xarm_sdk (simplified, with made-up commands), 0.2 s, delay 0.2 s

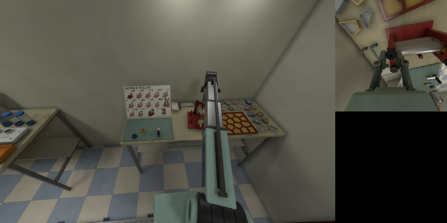R 793 -204 177, 1 0 -100, -95 30 -1, 26. Base. Camera 37 165 791, 72 -5 -69, -6 -100 0
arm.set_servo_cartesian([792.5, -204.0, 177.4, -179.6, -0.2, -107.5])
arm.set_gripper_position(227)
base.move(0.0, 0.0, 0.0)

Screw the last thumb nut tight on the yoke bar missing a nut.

arm.set_servo_cartesian([793.4, -204.4, 176.4, -179.6, 0.0, -162.4])
arm.set_gripper_position(119)
